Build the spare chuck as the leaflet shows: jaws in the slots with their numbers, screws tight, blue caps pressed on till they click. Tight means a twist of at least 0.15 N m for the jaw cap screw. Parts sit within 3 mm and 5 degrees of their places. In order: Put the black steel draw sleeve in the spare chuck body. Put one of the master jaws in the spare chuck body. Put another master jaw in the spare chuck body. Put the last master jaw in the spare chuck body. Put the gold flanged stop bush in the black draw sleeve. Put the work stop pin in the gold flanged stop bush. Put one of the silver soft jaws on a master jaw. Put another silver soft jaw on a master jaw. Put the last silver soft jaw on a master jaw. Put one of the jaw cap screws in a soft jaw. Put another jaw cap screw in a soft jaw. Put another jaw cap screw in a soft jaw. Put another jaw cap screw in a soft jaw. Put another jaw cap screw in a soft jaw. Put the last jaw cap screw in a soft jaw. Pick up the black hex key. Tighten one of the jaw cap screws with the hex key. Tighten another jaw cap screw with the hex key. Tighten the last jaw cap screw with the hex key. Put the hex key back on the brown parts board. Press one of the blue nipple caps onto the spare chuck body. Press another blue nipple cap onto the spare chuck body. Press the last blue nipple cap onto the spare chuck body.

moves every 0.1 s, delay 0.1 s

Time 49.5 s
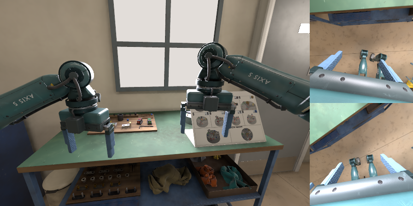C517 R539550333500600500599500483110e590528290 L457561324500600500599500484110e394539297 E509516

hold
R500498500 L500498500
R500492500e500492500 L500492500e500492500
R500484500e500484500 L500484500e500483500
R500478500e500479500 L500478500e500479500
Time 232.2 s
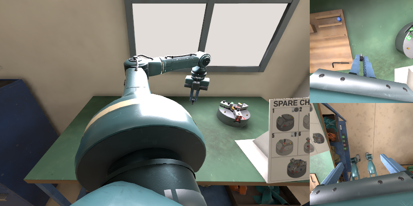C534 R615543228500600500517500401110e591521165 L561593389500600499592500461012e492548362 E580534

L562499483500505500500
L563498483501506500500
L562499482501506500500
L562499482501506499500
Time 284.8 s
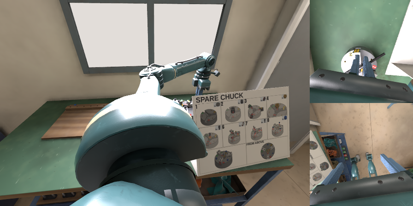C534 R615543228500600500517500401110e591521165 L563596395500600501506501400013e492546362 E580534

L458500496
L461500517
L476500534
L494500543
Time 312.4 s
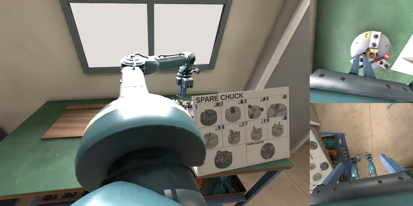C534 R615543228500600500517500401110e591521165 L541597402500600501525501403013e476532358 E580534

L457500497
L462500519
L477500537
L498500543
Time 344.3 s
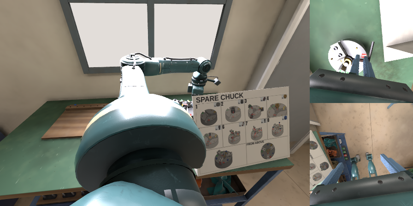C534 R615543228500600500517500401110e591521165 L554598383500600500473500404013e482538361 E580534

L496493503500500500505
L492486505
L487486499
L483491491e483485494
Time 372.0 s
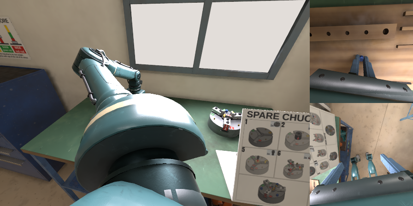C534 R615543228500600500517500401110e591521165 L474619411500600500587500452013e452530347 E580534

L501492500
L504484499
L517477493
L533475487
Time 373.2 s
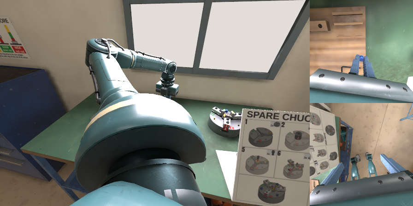C534 R615543228500600500517500401110e591521165 L525601391500600500588500452013e463525352 E580534

L557491478
L556490478
L556490478
L556491479
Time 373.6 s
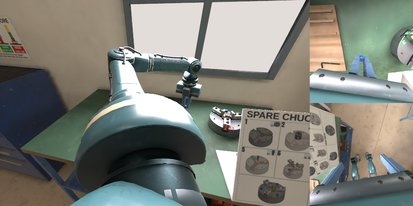C534 R615543228500600500517500401110e591521165 L550597381500600500588500452013e478535359 E580534

L556491479
L556490479500500500500
L557490478e559531500
L557491478
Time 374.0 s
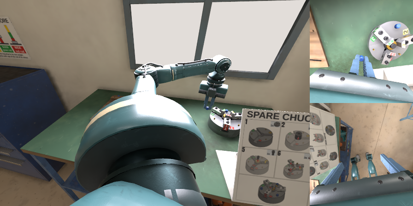C534 R615543228500600500517500401110e591521165 L574593371499600499588500452013e501551362 E580534

L557490478
L555493479
L551503480
L544516483
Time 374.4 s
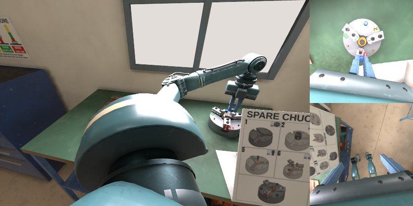C534 R615543228500600500517500401110e591521165 L598590362499600500588501452013e527556355 E580534

L527528490
L509533497
L500526501
L499514501
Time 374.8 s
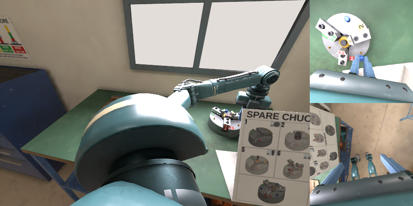C534 R615543228500600500517500401110e591521165 L605602359499600500588501452013e532561352 E580534

L500505500
hold
hold
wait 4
L499502500
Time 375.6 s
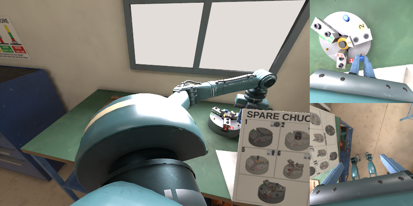C534 R615543228500600500517500401110e591521165 L605603359499600500588500452013e531561352 E580534

L499505500500500501500
L499506500
L500506500
L500507500
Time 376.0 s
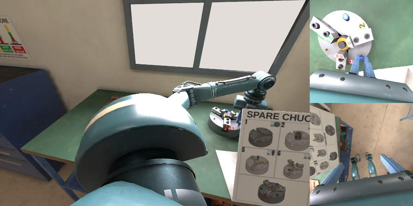C534 R615543228500600500517500401110e591521165 L605606359498600500588501452013e531562352 E580534

L500508500
L500508500
L500509500
hold
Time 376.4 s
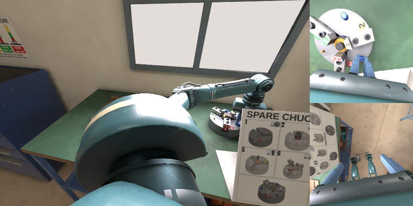C534 R615543228500600500517500401110e591521165 L605608359499600500588501452013e531563352 E580534

L500506500
hold
hold
L499502500
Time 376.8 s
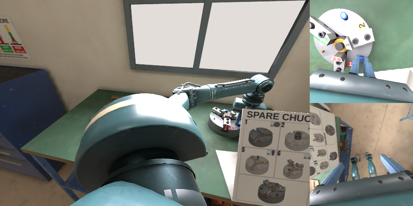C534 R615543228500600500517500401110e591521165 L605608359499600500588501452013e531563352 E580534

L499500500
L499499499
Le499495502
hold
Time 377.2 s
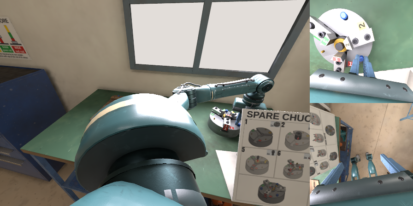C534 R615543228500600500517500401110e591521165 L605608359499600500588501452013e531562352 E580534

hold
L499499500499500500514
hold
hold
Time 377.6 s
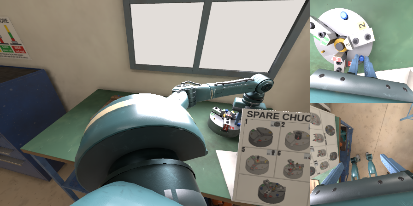C534 R615543228500600500517500401110e591521165 L605608359499600499587500452026e530562352 E580534

hold
L501499499
L501492499
L500481500
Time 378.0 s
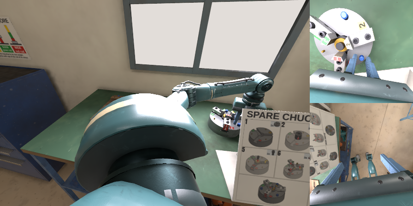C534 R615543228500600500517500401110e591521165 L605607359499600499587500452027e531561352 E580534

L499465501
L494454504
L478465515500499500500
L462483527500497500500
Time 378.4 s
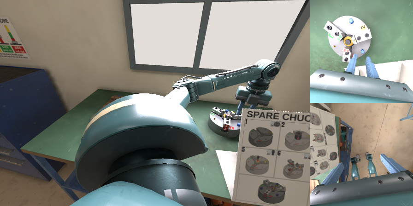C534 R615543228500600500517500401110e591521166 L601591362500600500588500452027e529556354 E580534

L453500535500496501500
L451508536500496501500
L450512536500496500500
L450511536500496500500
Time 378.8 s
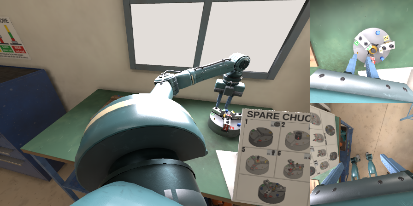C534 R615543228500600500517500401110e591521165 L580593377499600500591500458027e508553361 E580534

L450511536500496500500
L451511536500496500500
L450511536500496500500
L450511536500496500500
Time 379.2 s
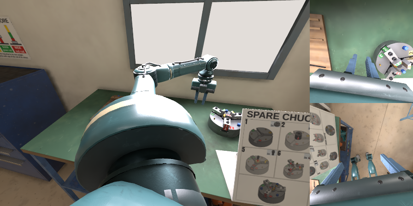C534 R615543228500600500517500401110e591521165 L558598393500600499593500463027e489545362 E580534

L450511536500496500500
L451511536500496500500
L451511536501496500500
L450512536501496500500
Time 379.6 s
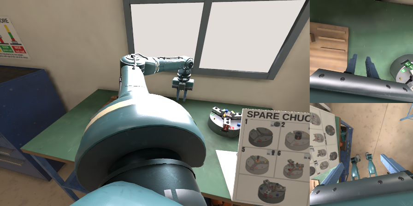C534 R615543228500600500517500401110e591521165 L536603410500600500595500469027e480536360 E580534

L450512536500496500500
L451511536500496500500
L453510535501497500500
L456510532501497501500
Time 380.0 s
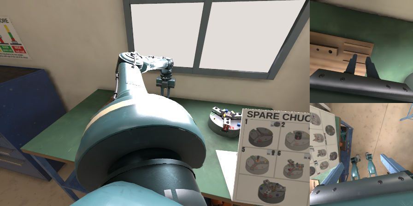C534 R615543228500600500517500401110e591521165 L514608425501600500597499474027e480537360 E580534

L468508523500497501500
L480505514
L491502506
hold
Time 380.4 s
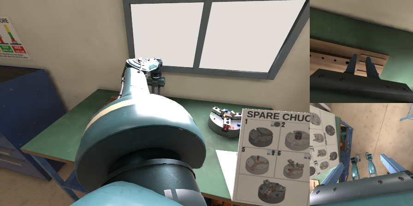C534 R615543228500600500517500401110e591521165 L504610432500600500597500477027e484542361 E580534

hold
hold
hold
hold
B497501500
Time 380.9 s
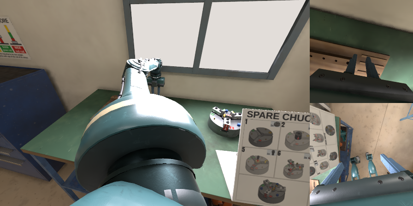C534 R615543228500600500517500401110e591521165 L504610432500600500597500477027e484542361 E580534

B490504500
B479508499
B467512499
B457516499
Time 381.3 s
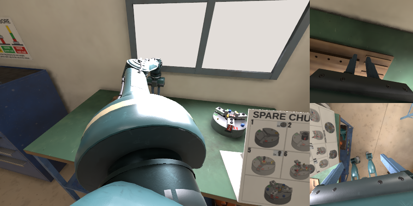C534 R615543228500600500517500401110e590521165 L504610432499600500597501477027e484542361 E580534

B450519499
B444521499
B441522499
B440522499
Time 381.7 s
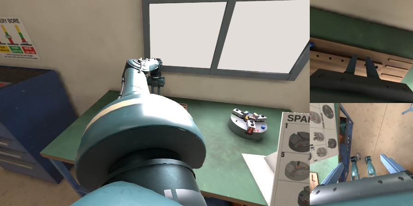C534 R615543228500600500517500401110e591521165 L504610432500600500597500477027e484542361 E580534

B442521499
B445520499
B450519499
B457516500
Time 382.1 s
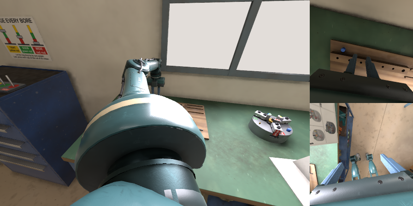C534 R615543228500600500517500401110e591521165 L504610432500600500597500477027e484542361 E580534

B466513500
B476509499
B488504499
hold
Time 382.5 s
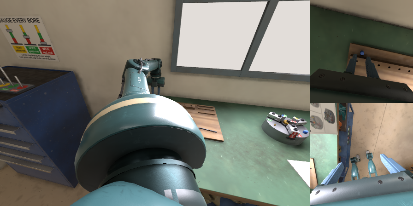C534 R615542228500600500517500401110e591521165 L505610432500600500597500477027e485542361 E580534

hold
hold
hold
hold
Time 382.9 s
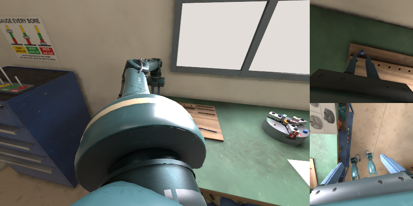C534 R615543228500600500517500401110e591521165 L504610432500600500597500477027e484542361 E580534

hold
L501503502
L501507503
L501507502
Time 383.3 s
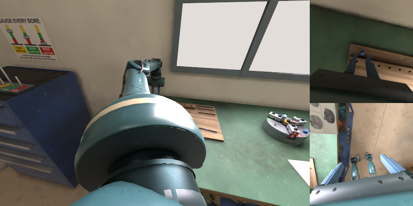C534 R615543228500600500517500401110e591521165 L505611433500600500597500477027e486544361 E580534

L500504501
hold
hold
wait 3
L501507500
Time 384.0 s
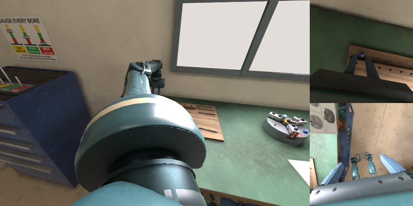C534 R615543228500600500517500401110e591521165 L505612433500600500597500477027e486544361 E580534

L501513500
L501516500
L501515500
L501509500
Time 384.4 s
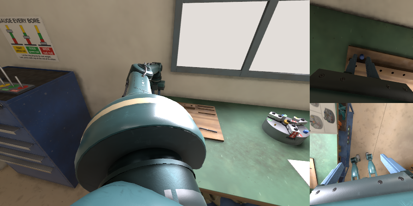C534 R615543228500600500517500401110e591521165 L505618433500600500597500477027e489547362 E580534

hold
L500500500
hold
L500500500500500500481
hold
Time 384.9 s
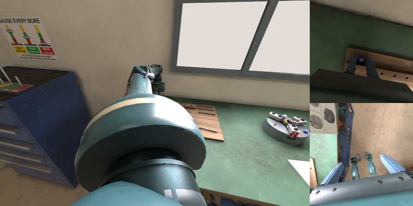C534 R615543228500600500517500401110e591521165 L505619433500600500597500477027e489548362 E580534

hold
hold
hold
hold
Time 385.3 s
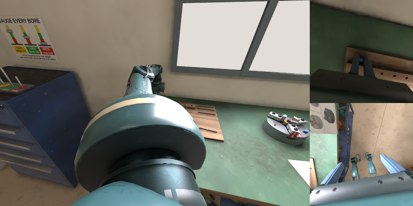C534 R615543228500600500517500401110e591521165 L505619433500600500597500477013e489548362 E580534

L500499500
L500493500
L501484498
L510473493500501500500
L521467487
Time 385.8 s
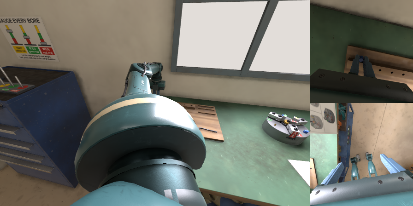C534 R615543228500600500517500401110e591521165 L507613432500600500597500476013e485543361 E580534

L536475480500502499500
L546486475500503499500
L551492472500503500500
L551492471499503500500
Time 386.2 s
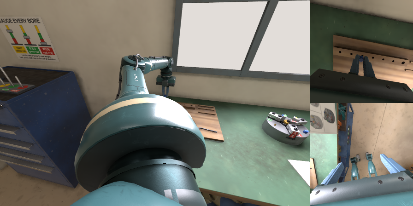C534 R615543228500600500517500401110e591521165 L525604422500600501596500473013e482539360 E580534

L551493471499503500500
L551493472500503500500
L551493472500503500500
L551493472500503500500
